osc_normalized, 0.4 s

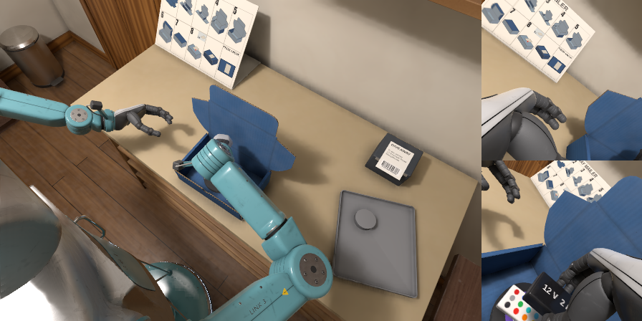R 489 -4 117, -1 0 -100, 89 46 -1, 37, tips 15 20 124, 21 71 125, 4 72 125. L 471 211 129, 28 -93 -25, -89 -35 30, 62, tips 15 -8 124, 21 -85 125, 4 -85 126. Base. Camera 207 -287 833, 39 29 -87, 61 -79 1

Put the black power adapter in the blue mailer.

[0.004, 0.024, -0.005, -0.003, -0.004, -0.009, 0.55, 0.000, 0.000, 0.000, 0.000, 0.000, 0.000, 0.000, 0.000, 0.000, 0.000, 0.000, 0.000, 0.000, 0.000, 0.000, -0.30, 0.000, 0.000, 0.000, 0.000, 0.000, 0.000, 0.000, 0.000, 0.000, 0.000, 0.000, 0.000]
